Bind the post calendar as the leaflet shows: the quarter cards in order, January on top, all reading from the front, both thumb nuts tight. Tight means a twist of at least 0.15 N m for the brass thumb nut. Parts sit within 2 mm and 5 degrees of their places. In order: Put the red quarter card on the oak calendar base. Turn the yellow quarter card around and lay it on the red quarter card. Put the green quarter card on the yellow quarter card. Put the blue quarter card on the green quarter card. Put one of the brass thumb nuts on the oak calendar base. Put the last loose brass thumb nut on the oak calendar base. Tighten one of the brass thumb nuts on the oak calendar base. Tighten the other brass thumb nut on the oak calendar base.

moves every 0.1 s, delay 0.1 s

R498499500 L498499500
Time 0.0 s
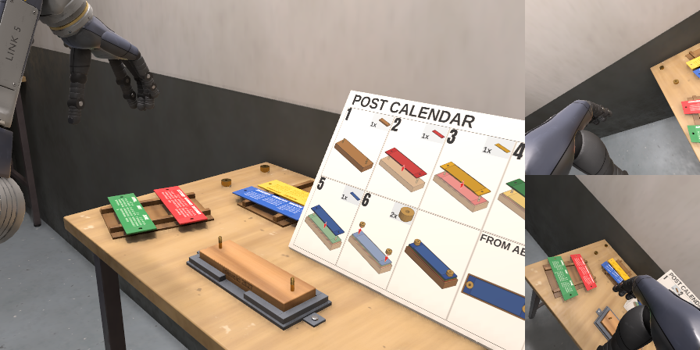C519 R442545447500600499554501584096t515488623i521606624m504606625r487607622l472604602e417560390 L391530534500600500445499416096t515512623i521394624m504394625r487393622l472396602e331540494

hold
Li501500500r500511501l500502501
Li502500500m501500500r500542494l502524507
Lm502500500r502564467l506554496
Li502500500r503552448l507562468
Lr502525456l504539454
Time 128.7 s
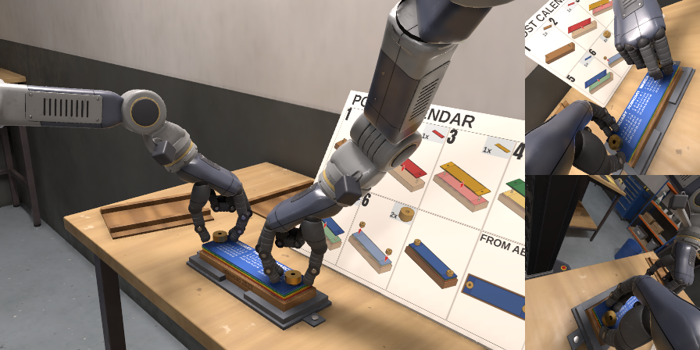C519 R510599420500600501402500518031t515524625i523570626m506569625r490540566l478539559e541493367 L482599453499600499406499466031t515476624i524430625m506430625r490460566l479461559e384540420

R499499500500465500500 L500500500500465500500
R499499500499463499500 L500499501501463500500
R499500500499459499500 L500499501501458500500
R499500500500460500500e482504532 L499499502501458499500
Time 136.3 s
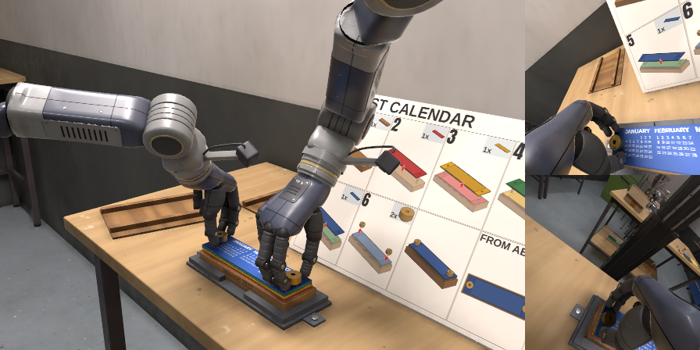C519 R510599420500600501423500436031t515524625i524569625m506570626r490540566l478539560e532495386 L482598453500600499466499406031t515477624i524431625m506430625r490460566l478461559e393542425

R500501500499502500500t500506500i500496500m500494500 L500500499500502500500t500493500i500505500m500505500
R500501500499503500500 Lt500491500
R499500500500502500500t500506500i500495500m500494500 L499500499500502500500t500496500i500505500m500505500
R499500500501503500500t500505500i500495500m500496500 L499500499500503500500t500497500i500505500m500505500
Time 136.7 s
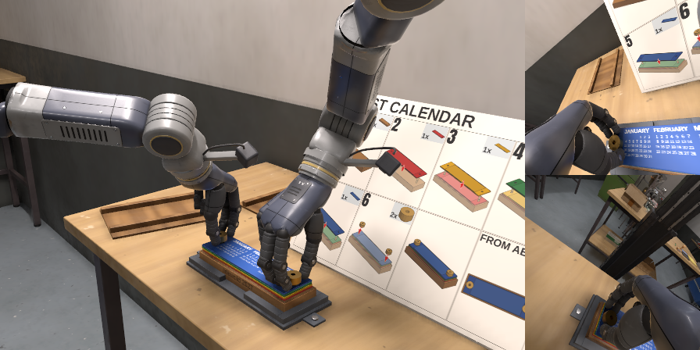C519 R510599420500600500421500439021t515529625i524565625m506564626r490540566l478539560e532496386 L482599453500600499463499407020t515471624i524436625m506435625r490460566l478461559e393542425

R498500499500504500500t500501499i501500500m500499499 L499500499500504500500i499501500m500501500
R498500499500506500500t501508498i500498499m500496498r500500499l501501499 L499500499500506500500t500492498i499503499m500503498r500500498l501500498
R499500499500513500500t502515495i499495498m500493497r500500497l501500497 L499500499500513500500t501486496i499505498m500506497r500500497
R500499499500521500500t502520493i498492497m499491496 L499499499500522500500t501485495i499507498m500507497l501499497
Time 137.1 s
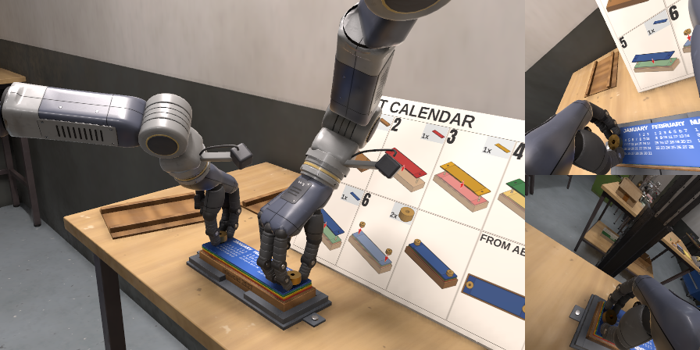C519 R510599420500600500414500448017t515531624i524563625m507563625r490540565l479539559e534496383 L482599453499600499453499412017t516469624i523438625m506436625r490460564l479461558e390542424

R499499498500529500500i499493498m499490496r500500497l501500497 L499499499500530500500t500488496r500500497
R499499498500535500500t502518494i499493498r500500497l501501497 L499500499500534499500r500500497l501500498
R499498499501537500500m500490496 L499499499500536499500t499487496m500507498l500500498
R499498499501536500500r500500497l500500498 L499499499500536500500t500485495i499507497m500508497r500500497l500500498
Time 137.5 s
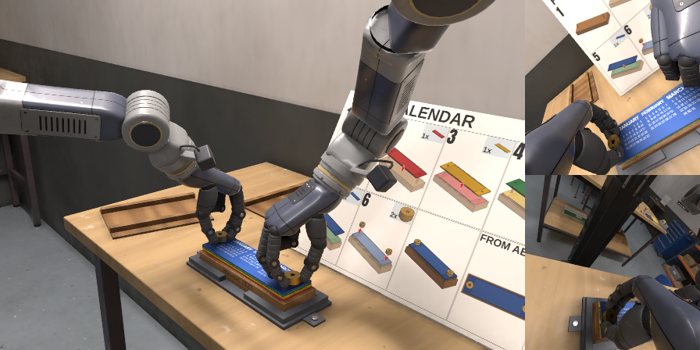C519 R510599420500600500400500502016t515532624i524562624m506563625r490540561l479540555e539496370 L482599453499600499413498451016t516468624i523438625m506437625r490460561l479460555e384540420

R499499499500535500500r500501497l500500498 L499499499501536500500t500483495i499508498m500509497l500500498
R499499500500535500500 L499499499501536499500r500499497l500499498
R499498500501536500500r500501498l500501498 L499499499500536499500i499507498l500499498
R499498500501537500500 L499500499499538500500t500483494r500499498l500499498
